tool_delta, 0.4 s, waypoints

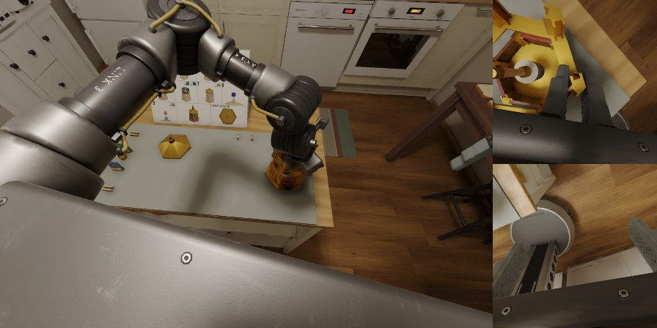R 455 319 177, 0 100 0, 97 0 -26, 110. L 182 513 310, 41 88 24, 50 0 -87, 15. Base. Head 15 59. Camera 687, 0 86 51, 100 0 0

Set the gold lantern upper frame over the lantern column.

R500500500 L479499539500500500485 B500500500 E499500
